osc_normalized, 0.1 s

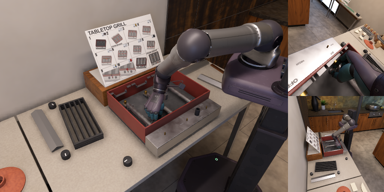R 371 230 72, -11 -3 -99, 1 100 -3, 2, tips 15 33 124, 16 56 126, 7 44 67, -10 41 60, -21 41 54. Base. Camera 57 907 833, 39 -67 -64, -86 -51 1

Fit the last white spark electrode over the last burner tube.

[-0.004, -0.002, -0.005, 0.000, 0.000, 0.000, 0.99, 0.000, 0.000, 0.000, 0.000, 0.000, 0.000, 0.000, 0.000, 0.000, 0.000, 0.000, 0.000, 0.000, 0.000, 0.000, 0.000, 0.000, 0.000]
